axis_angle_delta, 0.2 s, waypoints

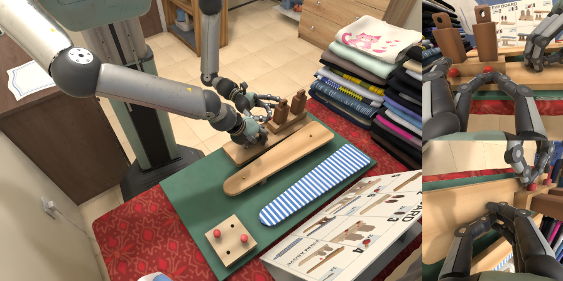R 393 317 45, -9 58 -81, -13 80 59, 0, tips 0 -1 142, 23 -2 142, 0 11 148, -23 3 145. L 320 401 48, 97 25 0, 24 -95 -19, 0, tips 0 8 144, 23 -77 145, 0 -3 145, -23 -89 140. Camera 868 -22 730, -61 22 -76, 41 91 -6

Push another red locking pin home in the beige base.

right position: -0.3 0.0 -1.1; rotation: -0.99 -0.09 -0.13 0.5; thumb: 0.0 -0.1 0.1; index: 0.0 0.5 0.4; middle: 0.0 -0.9 -0.3; ring: 0.0 0.0 0.0
left position: 0.9 0.3 0.1; rotation: -0.32 -0.82 -0.48 0.2; thumb: 0.0 -2.0 -1.2; index: 0.0 -0.1 0.0; middle: 0.0 2.9 -1.9; ring: 0.0 0.0 0.0
